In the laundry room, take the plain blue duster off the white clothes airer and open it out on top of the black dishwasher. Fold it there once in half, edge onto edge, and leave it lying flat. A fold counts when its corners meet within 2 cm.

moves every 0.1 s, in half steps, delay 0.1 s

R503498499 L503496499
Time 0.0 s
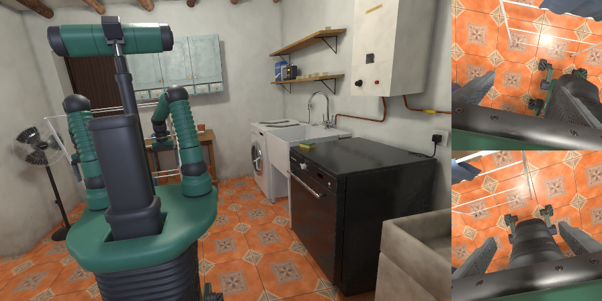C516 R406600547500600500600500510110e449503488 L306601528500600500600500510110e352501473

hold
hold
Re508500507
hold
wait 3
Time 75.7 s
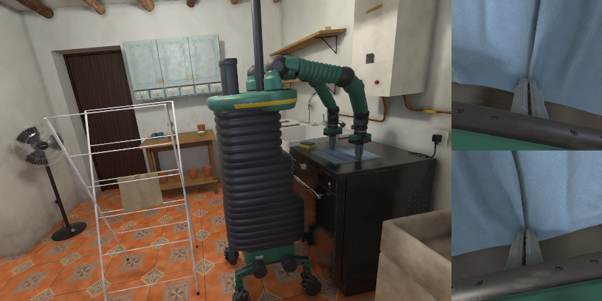C516 R684622561500600500599500517002e639501524 L674622621500600500401500483002e626491615

R506440501500502500500 L512440502500502500500
R508420503 L514422504
R518410505501502496500 L521412505500502498500
R529408506501502492500e502446484 L529410506501502492500
R539410508502500488500 L539412508502500488500
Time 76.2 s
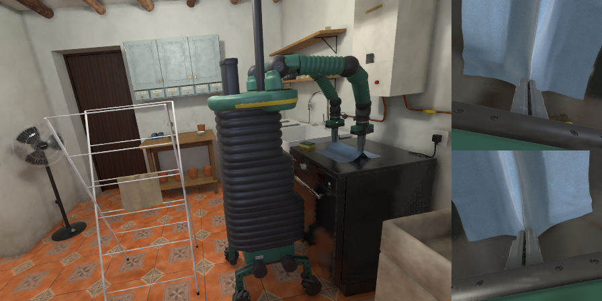C516 R689604562503600500599497515002e641486520 L679604622502600500401502485002e626475615

R546414507502500486500 L547414509502500486500
R546416507502500484500 L547416509502500486500
R537426507502502484500 L537428507502500484500
R514456504502504488500 L512456504502500488500
R486486500501506490500 L486486498501500490500
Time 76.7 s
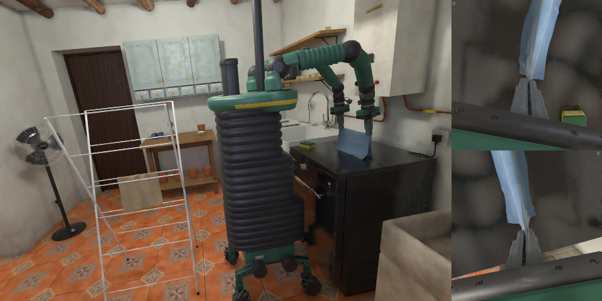C516 R700584563516599502598484514002e640472518 L691584624515599501402515485002e623461615

R460514494501508492500e495482489 L460514494503500492500
R443528492501508492500e497486492 L443528492503500492500
R433534490501508490500 L431534490501500490500
R427536489502508488500 L426534491502500488500
R425540489500506488500e500492512 L426540491502500486500
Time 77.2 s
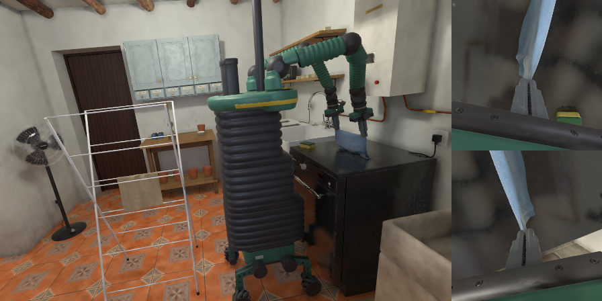C516 R688590561524597502597476507002e639465518 L678590622523597503404523485002e621456615

R424546491500506488500e504520499 L428546492502500486500
R429556490500506486500e507550481 L428556492502500484500e516534541
R433560490500504484500e506574473 L430562492503500482500e520552541
R435562491501504482500 L433562490503500482500e520564531
R435560491501504480500 L433560488501500482500
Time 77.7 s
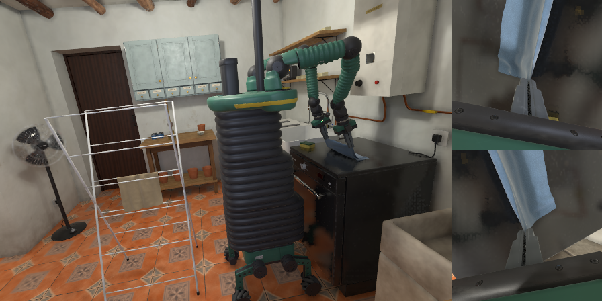C516 R668605558536593500593464503002e640479513 L659604620537593506408537486002e625465623

R434558493501504482500 L433558490501500480500
R436554493501504482500 L435554491503500480500
R442544494500502484500 L443544492503500482500
R450532495500502486500e495552520 L452532495502500484500
R460522496499500492500e511510564 L464520497502500488500
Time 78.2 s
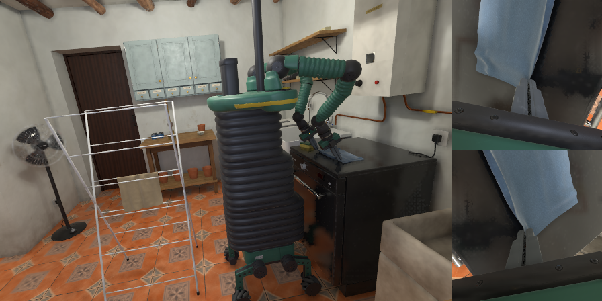C516 R652619556550587500587450499002e638500512 L643619617551586507415551487002e627487622

R476510497499500494500e517484591 L476512499501500492500
R490502499e511484566 L488504500
Re504490525
hold
hold
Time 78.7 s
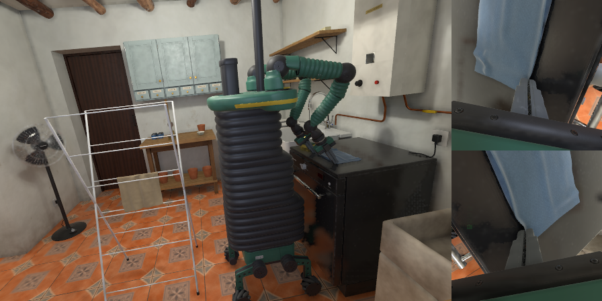C516 R649621556554584500584446499002e640497525 L640621616556583508418556487002e627491620

R498498500500500500500 L498496500500500500500
hold
hold
hold
hold
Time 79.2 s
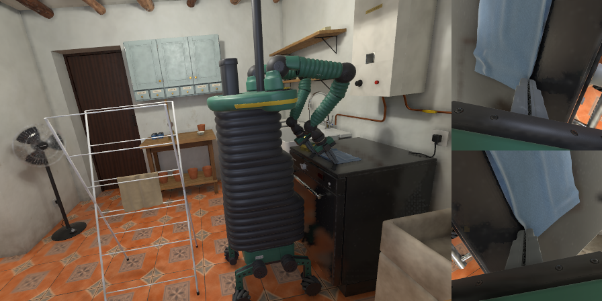C516 R649621556554584500584446500002e640497525 L640621616556583508418556487002e627491620

hold
hold
hold
R498498500500500500510 L498498500500500500510
R496498499500500500505 L496500501500500500505
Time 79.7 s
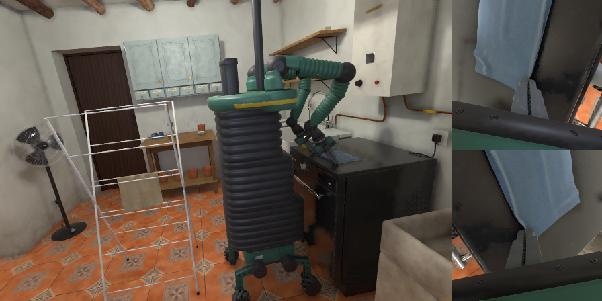C516 R649621556554584500584446500002e640497525 L640621616556583508418556487003e627491620

R492502499500500502512 L490504501500500502507
R486506500499500504500 L494502501
R488502500499500504521 L492500501500500502524
R480500499 L480502499
R466500499501500506513 L466500497499500506513
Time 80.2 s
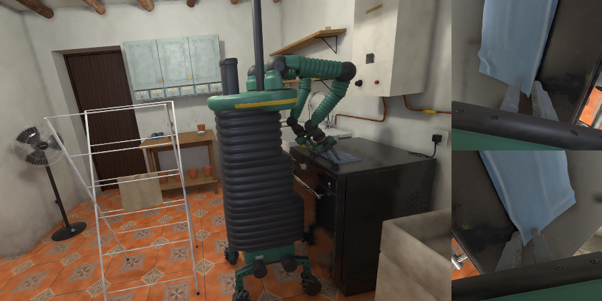C516 R651619556555583500583445500025e640496525 L642619616557582508419558488025e627490620

R456484498 L454486495
R444470494499500508508 L440472495499500508507
R473450480499500510500 L459446504499500508500
R496446461499500518503 L474436514498500514503
R517448442501500524500 L486436524497500520500e497402538
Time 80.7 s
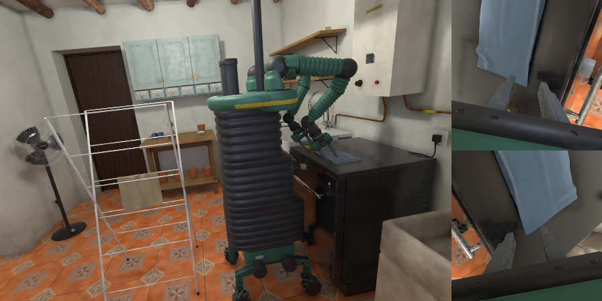C516 R643612552550587500587450500046e641486520 L632611617552585508416553487045e627480621

R528448431500500530503 L494434529497500522503
R531446426499500532500 L493430531497500524500
R529444425500500530500e468384473 L489430533497500524500
R523450441501500524500e471412490 L490440529497500520500
R518462458501502518500e480440511 L493458521498500514500
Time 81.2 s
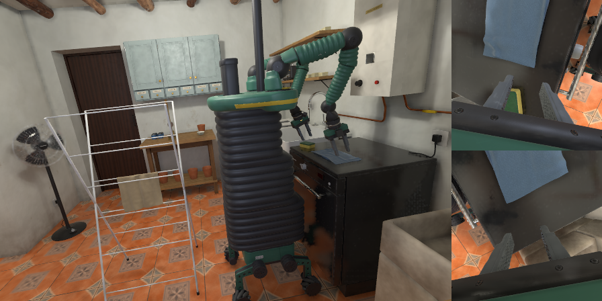C516 R651599534526597500597474500049e634456511 L630594624535594505407535486048e621452630

R513478478501502510500 L496476512499500508500
R505492493499500504500
hold
hold
hold
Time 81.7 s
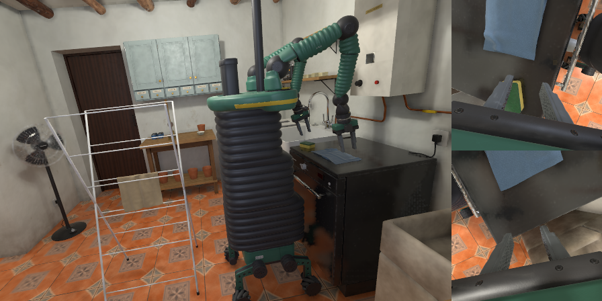C516 R653595530520598500598480499049e633452513 L630590626530595505406530486048e619447631

R498496502
R498496502
hold
hold
hold
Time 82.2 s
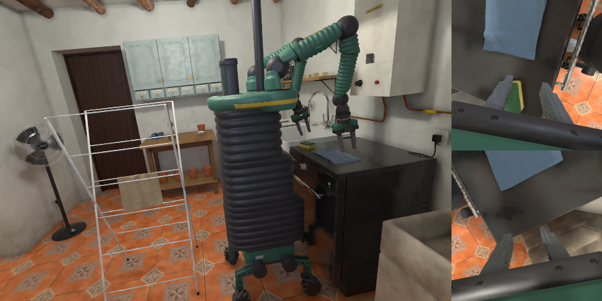C516 R653595530520598500598480499049e633452513 L630590626530595505406530486048e619447631

hold
hold
hold
hold
hold
